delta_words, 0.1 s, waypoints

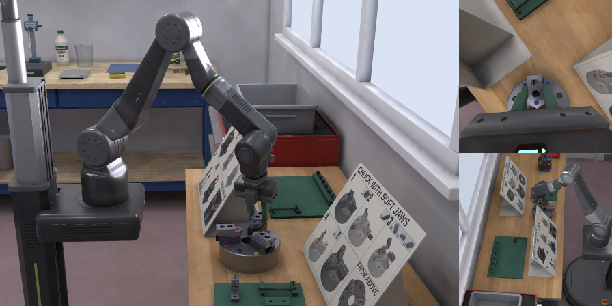R 91 705 1451, 11 97 22, 90 0 -43, 30. Base. Camera 805, 0 33 94, 100 -1 0

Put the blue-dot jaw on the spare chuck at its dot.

R left 2 down 2 near 1 tipaway 0 close 30 B500500500
